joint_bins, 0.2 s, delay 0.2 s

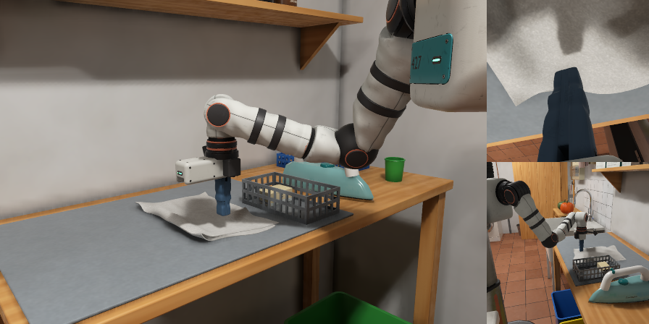R joints 11 26 100 27 -109 -131, 403 -332 48, 1 0 -100, -71 -71 -1, 0. Torso joints 868. Camera 293 469 317, 8 -98 -20, -100 -8 -1

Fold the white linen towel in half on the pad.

126 124 120 122 137 124 0 128
